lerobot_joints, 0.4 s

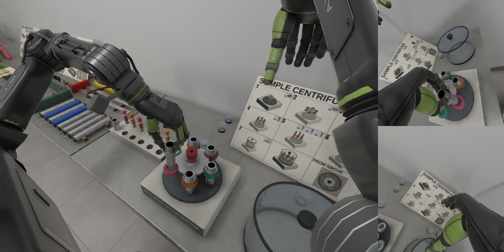R joints 131 34 -84 70 -89 99 -144, 520 -212 422, 0 0 -100, 100 0 0, 96, tips 15 -12 123, 21 106 124, 4 106 125, -13 107 122, -28 104 102. L joints 122 26 -90 114 99 -62 41, 366 -43 230, 0 0 -100, -60 80 0, 17, tips 15 -32 124, 24 -63 125, 6 -63 125, -10 -42 56, -22 -41 51. Torso joints 329. Base. Camera 164 -307 550, 57 54 -62, 67 -74 -3
{"right_j1.pos": 131.3, "right_j2.pos": 34.0, "right_j3.pos": -84.3, "right_j4.pos": 69.8, "right_j5.pos": -89.4, "right_j6.pos": 98.8, "right_j7.pos": -144.0, "right_grip.pos": 100, "right_thumb_x.pos": 14.9, "right_thumb_y.pos": -12.0, "right_thumb_z.pos": 123.1, "right_index_x.pos": 21.1, "right_index_y.pos": 105.6, "right_index_z.pos": 124.2, "right_middle_x.pos": 3.9, "right_middle_y.pos": 106.2, "right_middle_z.pos": 125.3, "right_ring_x.pos": -12.5, "right_ring_y.pos": 106.7, "right_ring_z.pos": 121.6, "right_little_x.pos": -28.2, "right_little_y.pos": 104.4, "right_little_z.pos": 102.2, "left_j1.pos": 122.4, "left_j2.pos": 26.2, "left_j3.pos": -89.9, "left_j4.pos": 114.1, "left_j5.pos": 99.1, "left_j6.pos": -61.9, "left_j7.pos": 41.1, "left_grip.pos": 17, "left_thumb_x.pos": 15.4, "left_thumb_y.pos": -31.7, "left_thumb_z.pos": 123.9, "left_index_x.pos": 24.4, "left_index_y.pos": -63.3, "left_index_z.pos": 125.0, "left_middle_x.pos": 6.3, "left_middle_y.pos": -63.5, "left_middle_z.pos": 124.7, "left_ring_x.pos": -10.2, "left_ring_y.pos": -42.3, "left_ring_z.pos": 56.1, "left_little_x.pos": -21.6, "left_little_y.pos": -41.4, "left_little_z.pos": 50.7, "t1.pos": 329.0, "forward.pos": 0.0, "left.pos": 0.0, "turn_left.pos": 0.0}

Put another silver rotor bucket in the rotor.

{"right_j1.pos": 131.3, "right_j2.pos": 34.0, "right_j3.pos": -84.3, "right_j4.pos": 69.9, "right_j5.pos": -89.4, "right_j6.pos": 98.8, "right_j7.pos": -144.0, "right_grip.pos": 100, "right_thumb_x.pos": 14.9, "right_thumb_y.pos": -11.9, "right_thumb_z.pos": 123.1, "right_index_x.pos": 21.1, "right_index_y.pos": 105.6, "right_index_z.pos": 124.2, "right_middle_x.pos": 3.9, "right_middle_y.pos": 106.2, "right_middle_z.pos": 125.3, "right_ring_x.pos": -12.6, "right_ring_y.pos": 106.7, "right_ring_z.pos": 121.6, "right_little_x.pos": -28.2, "right_little_y.pos": 104.3, "right_little_z.pos": 102.2, "left_j1.pos": 121.4, "left_j2.pos": 26.4, "left_j3.pos": -90.8, "left_j4.pos": 115.7, "left_j5.pos": 97.0, "left_j6.pos": -60.8, "left_j7.pos": 42.6, "left_grip.pos": 2, "left_thumb_x.pos": 16.9, "left_thumb_y.pos": -49.7, "left_thumb_z.pos": 117.5, "left_index_x.pos": 22.6, "left_index_y.pos": -53.6, "left_index_z.pos": 122.2, "left_middle_x.pos": 6.2, "left_middle_y.pos": -55.3, "left_middle_z.pos": 121.2, "left_ring_x.pos": -10.0, "left_ring_y.pos": -41.7, "left_ring_z.pos": 56.3, "left_little_x.pos": -20.9, "left_little_y.pos": -40.6, "left_little_z.pos": 51.1, "t1.pos": 329.0, "forward.pos": -0.1, "left.pos": 0.0, "turn_left.pos": 0.0}
